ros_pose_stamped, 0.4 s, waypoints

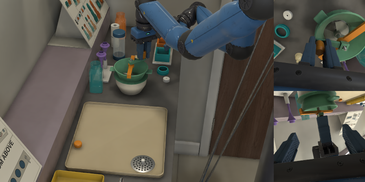R 375 -311 180, 63 70 -35, -74 67 0, 94. L 425 -244 148, 0 0 -100, 77 64 0, 20. Base. Camera 225 1249 1034, 12 -81 -58, -99 -16 3
right_pose: {position: {x: 0.3754, y: -0.3111, z: 0.1799}, orientation: {x: -0.333, y: 0.750, z: 0.232, w: 0.523}}
right_gripper: {position: 0.0940}
left_pose: {position: {x: 0.4247, y: -0.2441, z: 0.1485}, orientation: {x: 0.426, y: 0.905, z: -0.001, w: 0.001}}
left_gripper: {position: 0.0197}
base: {forward: 0.0000, left: 0.0000, turn_left: 0.000}

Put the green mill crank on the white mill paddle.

right_pose: {position: {x: 0.3754, y: -0.3111, z: 0.1799}, orientation: {x: -0.333, y: 0.749, z: 0.232, w: 0.523}}
left_pose: {position: {x: 0.4286, y: -0.2481, z: 0.1488}, orientation: {x: 0.373, y: 0.928, z: 0.000, w: 0.002}}
left_gripper: {position: 0.0001}
base: {forward: 0.0000, left: 0.0000, turn_left: -0.001}
